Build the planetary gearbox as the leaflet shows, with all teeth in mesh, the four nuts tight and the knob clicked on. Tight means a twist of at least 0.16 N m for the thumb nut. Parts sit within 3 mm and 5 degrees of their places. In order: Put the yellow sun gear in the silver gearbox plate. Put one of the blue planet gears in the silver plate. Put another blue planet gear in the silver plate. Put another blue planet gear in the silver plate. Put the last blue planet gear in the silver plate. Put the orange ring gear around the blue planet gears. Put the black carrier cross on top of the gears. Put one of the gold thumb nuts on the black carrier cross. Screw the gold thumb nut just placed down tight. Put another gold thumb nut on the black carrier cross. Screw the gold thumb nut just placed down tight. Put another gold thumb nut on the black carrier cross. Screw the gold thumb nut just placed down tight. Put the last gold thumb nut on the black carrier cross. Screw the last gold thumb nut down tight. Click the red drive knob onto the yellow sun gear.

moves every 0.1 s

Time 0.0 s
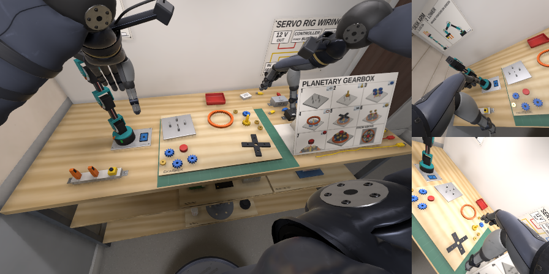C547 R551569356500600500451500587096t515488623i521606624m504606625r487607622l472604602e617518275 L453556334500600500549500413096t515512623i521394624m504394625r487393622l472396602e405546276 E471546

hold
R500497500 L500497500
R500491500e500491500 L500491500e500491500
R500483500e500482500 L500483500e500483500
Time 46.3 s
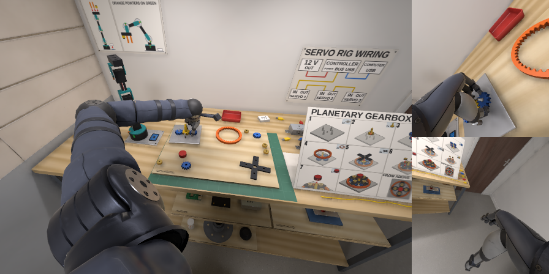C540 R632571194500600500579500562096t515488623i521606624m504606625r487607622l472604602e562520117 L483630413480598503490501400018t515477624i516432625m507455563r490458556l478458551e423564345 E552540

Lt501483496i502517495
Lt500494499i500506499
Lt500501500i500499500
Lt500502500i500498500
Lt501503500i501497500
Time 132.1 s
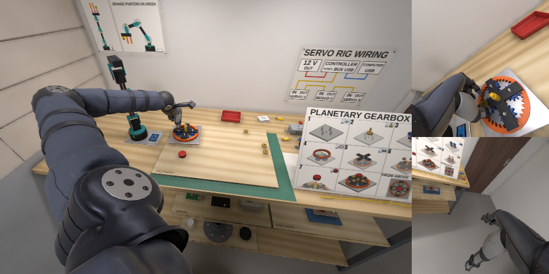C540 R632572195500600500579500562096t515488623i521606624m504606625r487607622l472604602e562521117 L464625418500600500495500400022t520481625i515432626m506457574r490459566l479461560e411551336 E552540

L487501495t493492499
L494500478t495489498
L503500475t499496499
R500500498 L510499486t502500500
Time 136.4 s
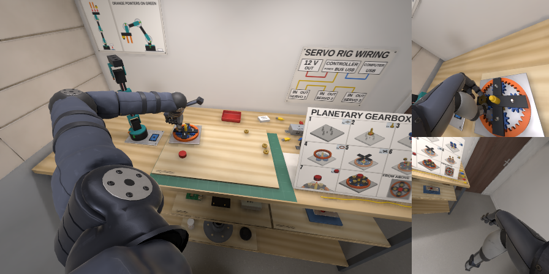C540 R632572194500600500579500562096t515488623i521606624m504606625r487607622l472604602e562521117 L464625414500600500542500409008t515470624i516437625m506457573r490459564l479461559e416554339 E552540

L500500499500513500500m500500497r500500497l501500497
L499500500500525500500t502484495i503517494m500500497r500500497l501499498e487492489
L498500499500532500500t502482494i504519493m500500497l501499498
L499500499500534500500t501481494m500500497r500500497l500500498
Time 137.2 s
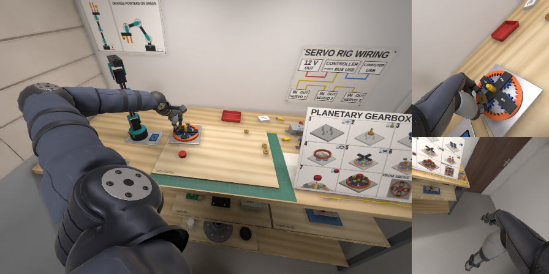C540 R632572194500600500579500562096t515488623i521606624m504606625r487607622l472604602e562521117 L464625414500600500466500406006t519468623i516437625m507457566r490459558l479460553e409548333 E552540

L500500500500521500500
L500500500500510499500
Lt494484494m500499499r499499499l500499499
hold
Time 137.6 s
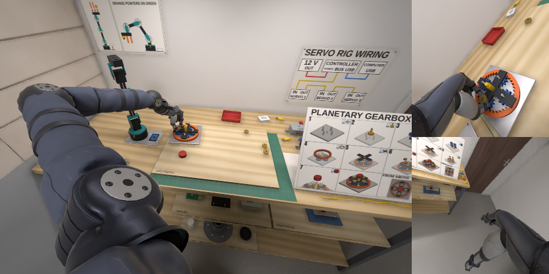C540 R632572194500600500579500562096t515488623i521606624m504606625r487607622l472604602e562521117 L464625415500600500449500414006t520468623i515437625m507456563r490458556l478458551e409548332 E552540

Lt494485495i503519493
Lt497493498i501509497
Lt500501500i500499500m500501500r501501501l500501500
Lt500502500i500498500
Lt500503500i500497500
Lt500503500i500498500
Lt500502500
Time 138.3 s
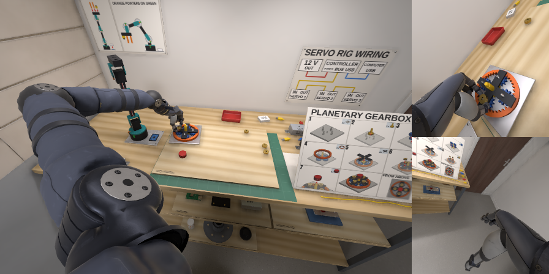C540 R632572194500600500579500562096t515488623i521606624m504606625r487607622l472604602e562521117 L464625414501600500449500414011t520471624i515434625m507456563r491459557l478459551e409548332 E552540

Lt499502500i500498500m500500503r500500502l501500501
Lt497502501m500500506r499501504l501501503
Lt496502501m500500506
Lm500500506r500501506l500501506
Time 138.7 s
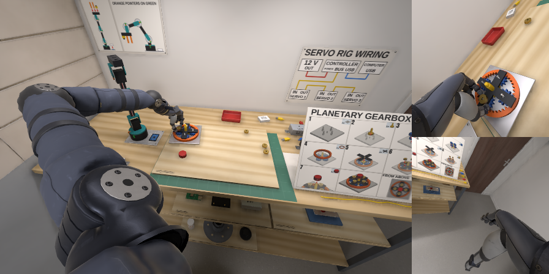C540 R632572194500600500579500562096t515488623i521606624m504606625r487607622l472604602e562521117 L464625414501600500449500414014t517474624i515432625m507457569r490460561l479460554e409548332 E552540

L500500500500492501500t498501500m499500505
L501500499500480501500m499500504r500500504
L502499499500473500500t499501500l500500502
L501499499500468500500
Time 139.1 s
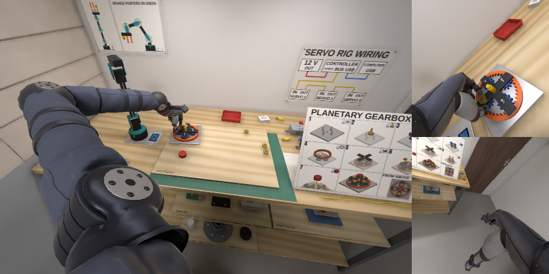C540 R632572194500600500579500562096t515488623i521606624m504606625r487607622l472604602e562521117 L464625414500600499476499403015t516475624i515431625m506457573r490460565l478460559e409547333 E552540

L501500500500461500500m500499501r500500501
L501500501501457500500
L501500501501455500500
L501500500500466500500
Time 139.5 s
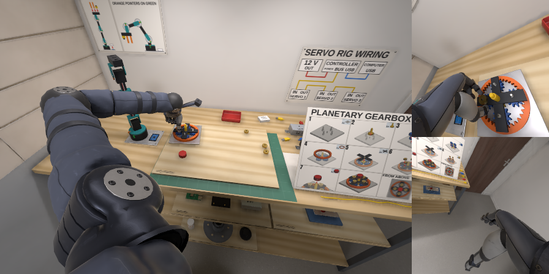C540 R632572194500600500579500562096t515488623i521606624m504606625r487607622l472604602e562521117 L464625414501600500536500407016t515475624i515431625m506456574r490460566l478461559e414552338 E552540

L501500500499484501500
hold
L499500500500500500500
hold
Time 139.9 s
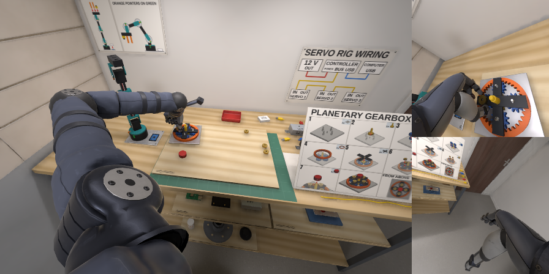C540 R632572194500600500579500562096t515488623i521606624m504606625r487607622l472604602e562521117 L464625414500600500543500410016t515475624i515431625m506456574r490460566l478460559e416554340 E552540

hold
Lt500499500i500501500
L501499499t500495500i500505500
hold
Lt500495500i500505500
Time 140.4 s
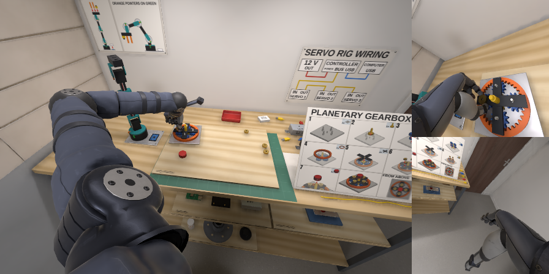C540 R632572194500600500579500562096t515488623i521606624m504606625r487607622l472604602e562521117 L464625414500600500543500410010t516471624i515435626m506456574r490460566l478460559e416554340 E552540

Lt500496500
Lt500496500i500501500
Lt500496499i501506499
Lt501489496i502514496m500500497r500499498l501500498
L500500500500502500500t501481493i503521492r500500497
L500500500500513500500t501480493i503522492m500500497l501500497
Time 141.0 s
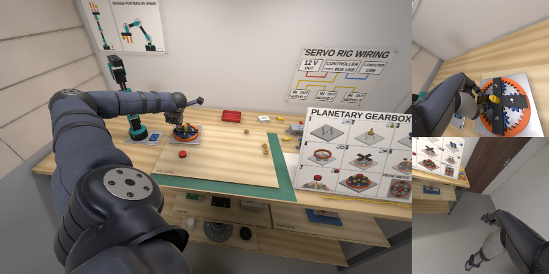C540 R632572194500600500579500562096t515488623i521606624m504606625r487607622l472604602e562521117 L464625414500600500542500409006t516468624i515437625m506456572r490460564l479460558e416554339 E552540

L500499500500526500500t502479493m500500497r500500497
L499499499500532500500m500500497r500500497l500500498e486489487
L500499499500534500500t499479492m500500497r500500497l500500498
L501500499500534499500t495480493i504522492m500500497r500500497l500499498
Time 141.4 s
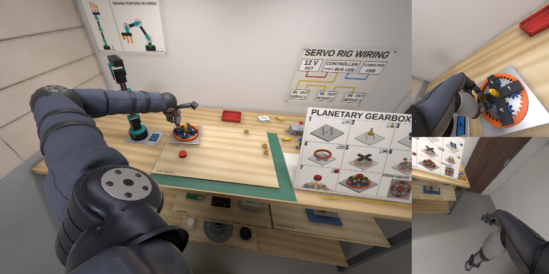C540 R632571194500600500579500562096t515488623i521606624m504606625r487607622l472604602e563521117 L464625414500600500501500400006t521467624i515437626m506456569r490460561l479460555e411550335 E552540

L501500499500533499500
L497500500500531500500t495482493m500500497r500499497l500499498
L496500501500529500500
R499499501 L495499501500520500500t494483493i504522491m500500497l500499498
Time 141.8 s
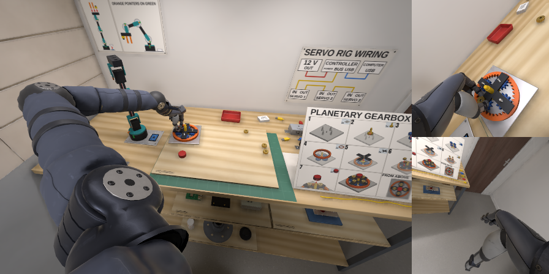C540 R632572194500600500579500562096t515488623i521606624m504606625r487607622l472604602e562521117 L465625414500600500461500408003t520466624i516438625m506456566r490459558l479459553e409548333 E552540

L493500502500509500500t498484494i503517493m500499498r499499499
Lm500499498
Li501514494r500499499
L496498501r500499499
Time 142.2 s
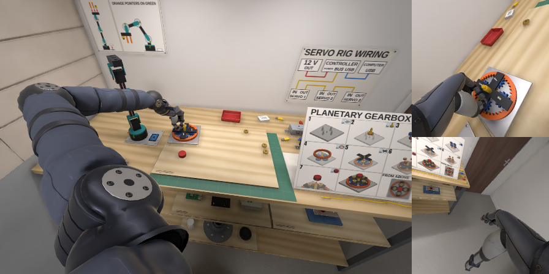C540 R632572195500600500579500562096t515488623i521606624m504606625r487607622l472604602e562521117 L464625414501600499448500414000t518459622i519447623m506455563r490458557l478458551e409548333 E552540

Lt499492497i501509496m500501501r500499500
Lt498505501i500497500m500500502r500501505l501502504
Lt497516503i498486502m500501507r500502508l500501506
R500500499 L498500501t496518503i498484503r500501505l500502507
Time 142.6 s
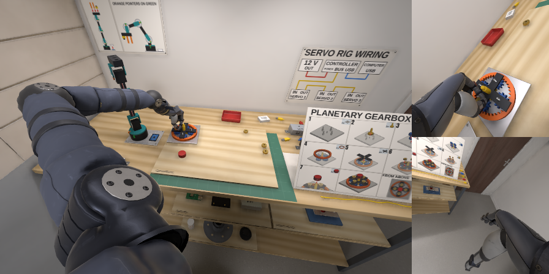C540 R632572195500600500579500562096t515488623i521606624m504606625r487607622l472604602e562521117 L464625414501600500449500414000t518461622i518445623m506455565r490459561l479460555e409548333 E552540

R500500500 Lt496516503i497484503r500500502
Lt498508501i498492501m500500502r500500502
Lt499502500i499498500m500500502
Lt500499500i500501500m500500502r500500502
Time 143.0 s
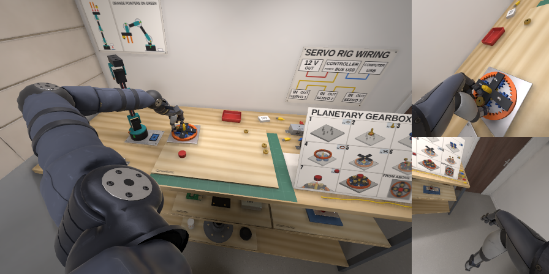C540 R632572194500600500579500562096t515488623i521606624m504606625r487607622l472604602e563521117 L464625415501600500449500414018t515476624i515430626m506456571r490459564l478461559e409548333 E552540

Li500502500m500500502r500500502
Lm500500502
L500500499500492501500m500500502
L501500499500480501500
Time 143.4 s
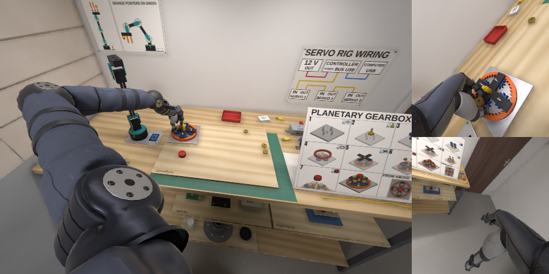C540 R632572194500600500579500562096t515488623i521606624m504606625r487607622l472604602e563521117 L464625414500600499456499410016t515475625i515431626m507456573r490459566l478461559e409547332 E552540

L502500498500473500500m500500501
L502500499500468500500
L501499501500461500500
L500500501500457500500
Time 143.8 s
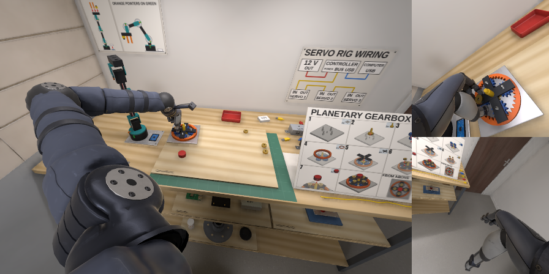C540 R632572194500600500579500562096t515488623i521606624m504606625r487607622l472604602e563521117 L464625414500600499506499400016t515475625i515431626m507456574r490459566l478461559e411548335 E552540

L500500501501455500500
L500500500500466501500
L500500499500484501500
hold
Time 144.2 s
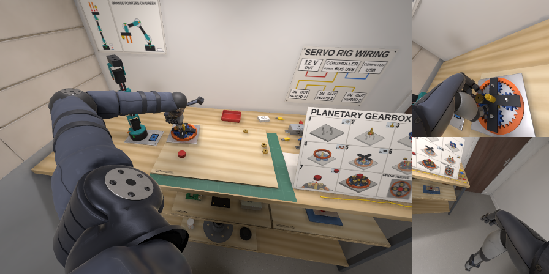C540 R632572194500600500579500562096t515488623i521606624m504606625r487607622l472604602e562521117 L464625414500600500543500410016t515475625i515430626m507456574r490459566l478461559e416554339 E552540

L498500498i500502499
Lt500498500i500503499
R500500500 L494500500t500494500i499502500
L489500502i499501500
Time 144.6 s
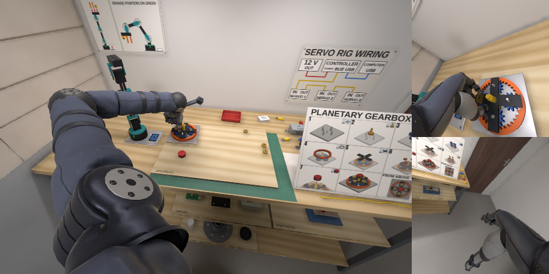C540 R632572194500600500579500562096t515488623i521606624m504606625r487607622l472604602e562521117 L464625414500600500543500410014t515473625i515430626m507456574r490459566l478461559e416554339 E552540

L489500502t500495500
L496500502t500495500
R500500500 Lt500499500i500502500
Lt501493498i501508499r500500499
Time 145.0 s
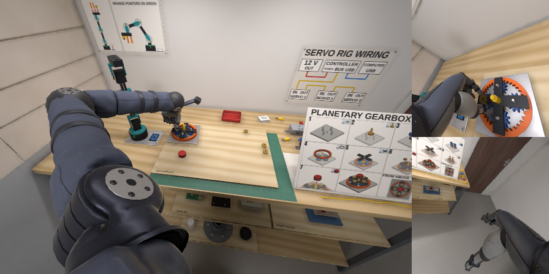C540 R632572194500600500579500562096t515488623i521606624m504606625r487607622l472604602e562521117 L461625415500600500543500410010t515469625i515432626m507456574r490459566l478461559e415553339 E552540

Lt501486495i502515496m500500497r500500497l501499498
L499500500t502479492i503520493
L499500500500508500500t503479492m500500497r500500497l501500497
L499500500500521500500t502478492i503517494m500500497r500500497l500500498
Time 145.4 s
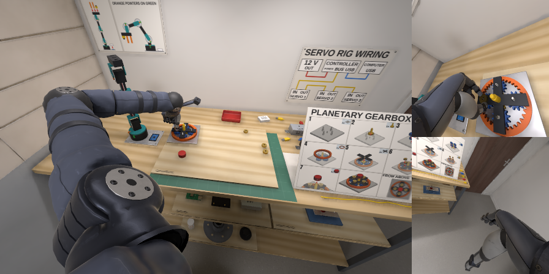C540 R632572194500600500579500562096t515488623i521606624m504606625r487607622l472604602e562521117 L461625415500600500535500406006t516468624i515437624m507456571r490459563l479460556e415553338 E552540

L499499500500531500500m500500497l500500498e486490487
L500499501500534499500m500500497r500500497l500500498
L501500502500534499500i503518494m500500497l500499498
L502500501500534499500t502484495i502516495m500500497r500499497l500499498
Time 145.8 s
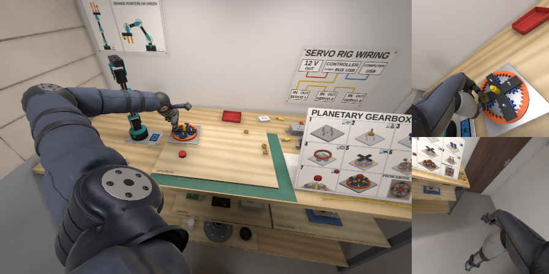C540 R632572194500600500579500562096t515488623i521606624m504606625r487607622l472604602e563521117 L461625415499600499487499401003t515465623i515438624m507456567r490460560l479460554e410549334 E552540

L503500500500532499500t502482494i503517494m500500497r500499497l500499498
L504500500500531499500m500500497l500499498
L505500500500526499500t503483493i503518493m500499498r500499498l500499498
L505500499500514499500t504488495m500499498
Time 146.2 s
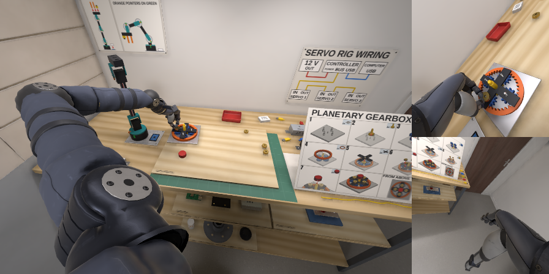C540 R632572194500600500579500562096t515488623i521606624m504606625r487607622l472604602e563521117 L460625416499600500451500413000t514452619i516444623m507455563r490458557l478458551e409547332 E552540

L506500498500505499500t504489496i502514495r499499499
L506501496t503495499i502510496r499499499
hold
Lt503494498i502512495
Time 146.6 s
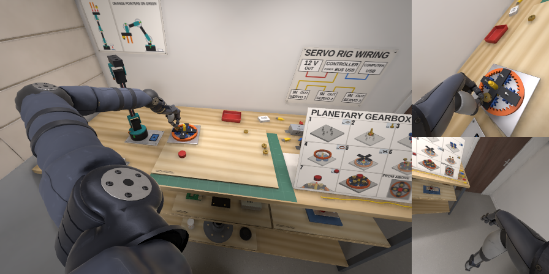C540 R632572194500600500579500562096t515488623i521606624m504606625r487607622l472604602e563521117 L460624417500600501449501414000t513450619i516445623m507455562r489457556l478458551e409548332 E552540

Lt504494498
Lt504495498i502511496m500500501r500500501
Lt503505502i501503499m499500503r500500503l500501501
Lt502518504i499492501m500503506r501503505l501502506
Lt502524505i499487502m499501510r501502508
Lt502525505i498485503l500501504
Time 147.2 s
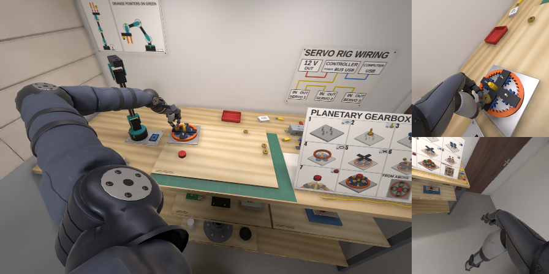C540 R632572194500600500579500562096t515488623i521606624m504606625r487607622l472604602e563521117 L461624416500600501449501414002t512464622i516436624m506457571r490460562l479460556e409548332 E552540

Lt504522504i499489502r500500504l500500502
L500502499t502511501i499497500m500500502l500500502
R500499501 Lt500501500i500501500r500500502
Lt499496500
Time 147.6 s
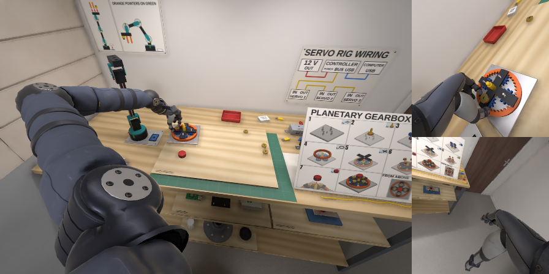C540 R632572195500600500579500562096t515488623i521606624m504606625r487607622l472604602e563521117 L461625416500600500449500414020t515479625i515431625m506457574r490459566l479460558e409548332 E552540

L500500500l500500501
L500500500499495500500t500497500
L500501499499485500500l500501501
L501500499500476500500
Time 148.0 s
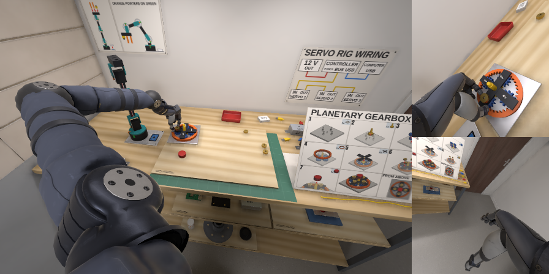C540 R632572195500600500579500562096t515488623i521606624m504606625r487607622l472604602e563521117 L461625415500600499462499408016t515475625i515431626m506457574r490459566l478461559e409547332 E552540

R500500499 L503500499500470500500
L503500500500464500500
L501500501500458500500
L500500501501456500500
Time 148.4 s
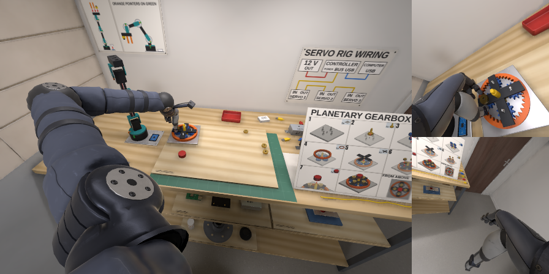C540 R632572194500600500579500562096t515488623i521606624m504606625r487607622l472604602e563521117 L461625415501600499515499401016t515475625i515431626m506457574r490459566l478461560e411549335 E552540

L500499500501461501500
L501500500500477501500
hold
L500500499
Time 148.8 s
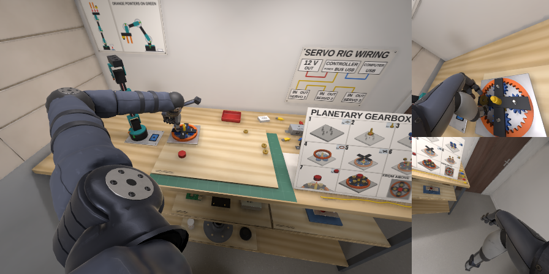C540 R632572194500600500579500562096t515488623i521606624m504606625r487607622l472604602e562521117 L461625415500600500542500409016t515475625i515431626m506457574r490459566l478461560e415553339 E552540

L500500499500499500500
hold
L500500500
L500500500t500494500i500506500
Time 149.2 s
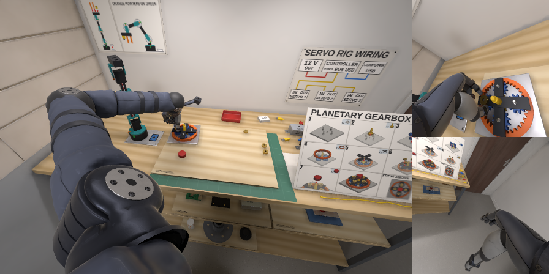C540 R632572194500600500579500562096t515488623i521606624m504606625r487607622l472604602e562521117 L461625415500600500543500410016t515475625i515431626m506457574r490459566l478461560e415553339 E552540

L502500500
L504500499t500494500i500506500
Lt500500499i500507500
Lt500498499i500503499
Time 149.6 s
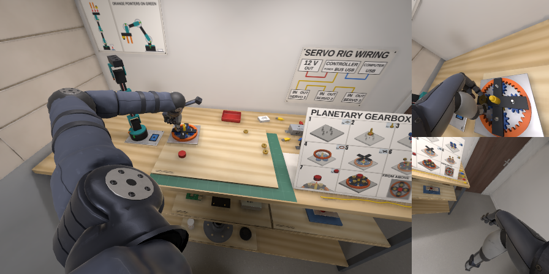C540 R632572194500600500579500562096t515488623i521606624m504606625r487607622l472604602e563521117 L462625415500600500543500410009t515471625i515437626m506457574r490459566l478461560e416554339 E552540

Lt501490497i502510496m500500499r500500499l501500499
Lt502481495i503517494m500500497r500500497l501500497
Lt503477493i504521492
L500500500500505500500t502478493m500500497r500500497l501500497
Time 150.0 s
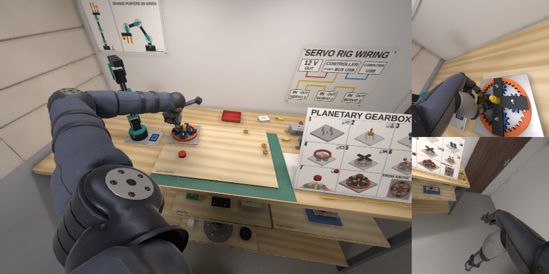C540 R632572194500600500579500562096t515488623i521606624m504606625r487607622l472604602e563521117 L462625415500600500543500410006t515468624i516438626m506457571r491459564l479461557e416554339 E552540

L500500500500517500500i503521492m500500497r499500497l501499497
L500500501500528500500m500500497e487490488
L500500501500532500500m500500497r500500497l500500498
R500500500 L500499500500533499500m500500497r500499497l500500498
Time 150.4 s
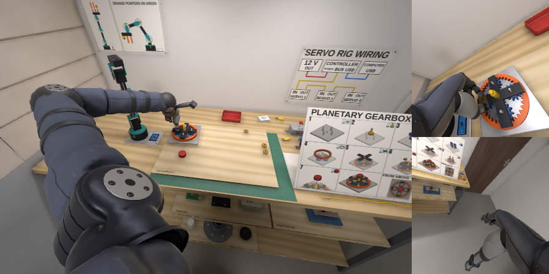C540 R632571195500600500579500562096t515488623i521606624m504606625r487607622l472604602e563521117 L462625415500600500505500400006t519468624i515438625m506456568r490460560l479461554e412550336 E552540

L501500500499534499500
L501500500500533500500t495480493m500500497r500499497l500499498
L501500500500531500500
L499500500500529500500t493480492i504522491m500500497r500499498
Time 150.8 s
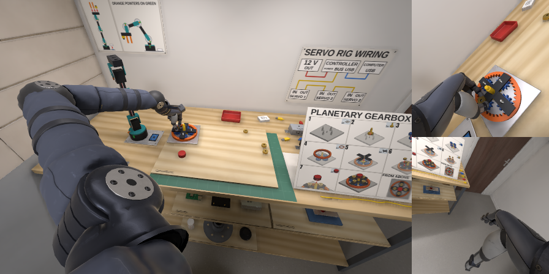C540 R632571194500600500579500562096t515488623i521606624m504606625r487607622l472604602e562521117 L463625415500600499464499407005t519468624i515439625m506456565r490459557l479460552e409547333 E552540

L496499501501519500500
R499499501 L495499502m500499498r499499499l500499499
hold
L495499501t492481493
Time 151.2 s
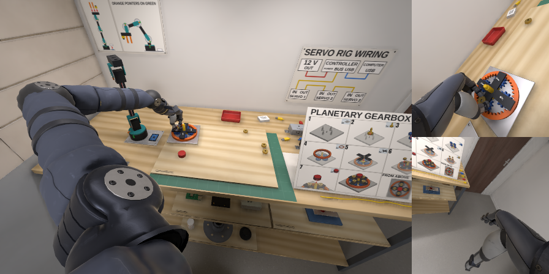C540 R632571195500600500579500562096t515488623i521606624m504606625r487607622l472604602e562521117 L463625415501600500449500414005t521468624i516440625m506455562r490458556l478459551e409547333 E552540

Lt494485495i503517494
Lt497494498i501507498
Lt500501500i500499500
R499500500 Lt500502500i500498500
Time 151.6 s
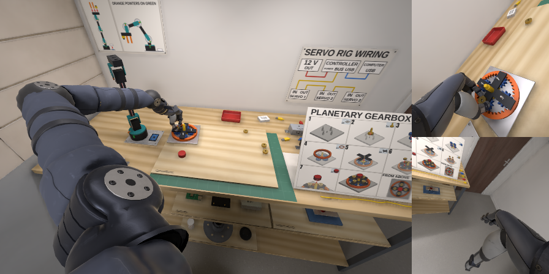C540 R632571195500600500579500562096t515488623i521606624m504606625r487607622l472604602e562521117 L463625415501600500449500414008t522469624i515437625m506455562r490458556l478459551e409547333 E552540

L496500501t499503500i500498500
R499500499 L498500501t499503500i500497500
L500500500t497508500i500492500m500502503r501502503l500501501
Lt496507500m500501507r500502506l500502505
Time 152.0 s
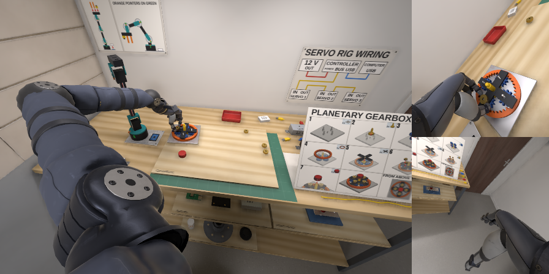C540 R632571194500600500579500562096t515488623i521606624m504606625r487607622l472604602e562521117 L462625416500600500449500414013t521473624i515433625m506456563r490458557l478459551e409547333 E552540

Lt495505500m500501509r500502506l500501504
Lt496502500m500499507r500500503
Lm500500505r500500502l501500504
Lr500500502l501501504
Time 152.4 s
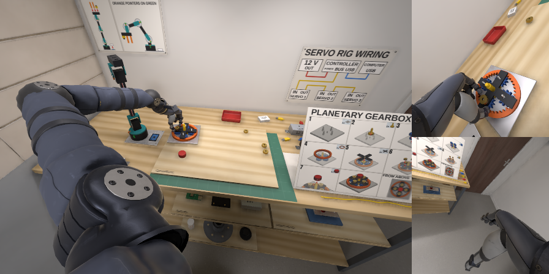C540 R632572194500600500579500562096t515488623i521606624m504606625r487607622l472604602e562521117 L462625416500600500449500414021t516478624i515428626m506457573r490460563l478460557e409547333 E552540

L500499500m500500502l501501504
L501490500r500500502
L503479500r500500502
L513472500500499500500
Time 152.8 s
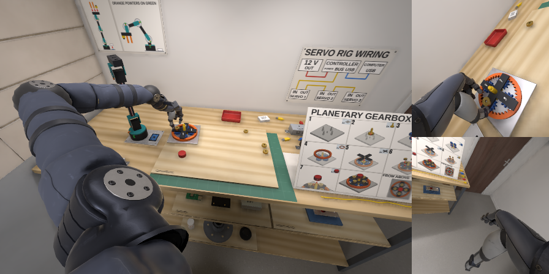C540 R632572194500600500579500562096t515488623i521606624m504606625r487607622l472604602e562521117 L463619416500600500449500414021t516478624i515428626m506457574r490460565l479461560e409546332 E552540

L526471501500498500500
L543481502500497500500
L556493503499495500500
L562501503499494500500
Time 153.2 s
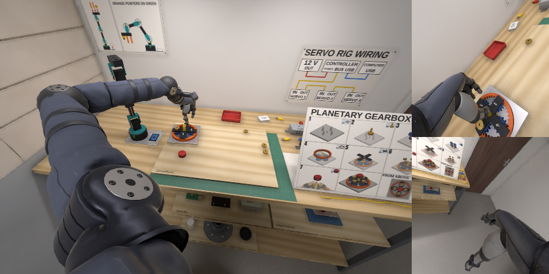C540 R632572194500600500579500562096t515488623i521606624m504606625r487607622l472604602e562521117 L479612416500600500453500412021t515478624i515428626m506457574r490460566l479461560e414551337 E552540

L562502504500494500500
L561501503501493500500
L560499501501492500500e544527525
L560499501500493500500
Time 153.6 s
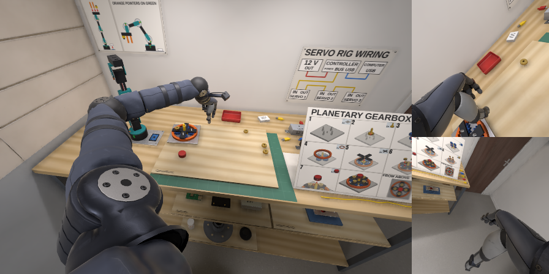C540 R632571194500600500579500562096t515488623i521606624m504606625r487607622l472604602e562521117 L505613417500600499463499407021t515478624i515428626m506457574r490460566l479461560e430564348 E552540

L560499503500493500500
L561501503500493500500
L562500503501493500500
L561499502501494500500
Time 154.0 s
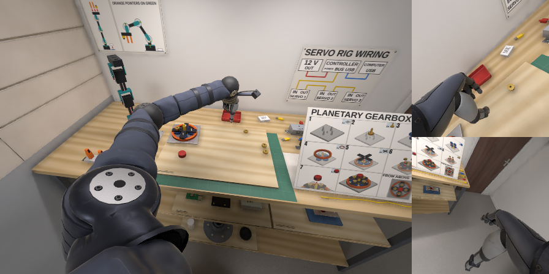C540 R632572194500600500579500562096t515488623i521606624m504606625r487607622l472604602e562521117 L534612419501600499474499403021t515478624i515428626m506457574r490460566l479461560e454572355 E552540

L557501501501495500500
L545511501501495500500
L531522502
L515527502500498500500
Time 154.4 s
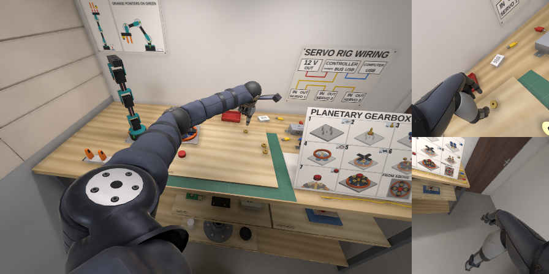C540 R632572194500600500579500562096t515488623i521606624m504606625r487607622l472604602e562521117 L551618419500600499479500402021t515478624i515428626m506457574r490460566l479461560e475576355 E552540

L505525502e507506498
L500515501
L500505500
hold
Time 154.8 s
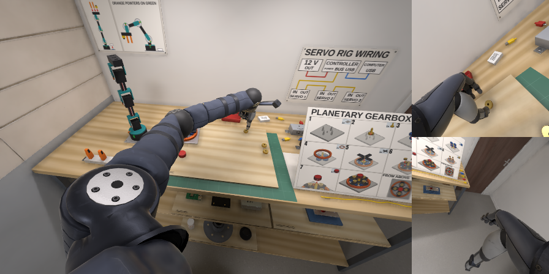C540 R632571194500600500579500562096t515488623i521606624m504606625r487607622l472604602e562521117 L552624420500600499480499402021t515478624i515428626m506457574r490460566l479461560e477577355 E552540

hold
L498509500501500500500
L497519499
L497522499
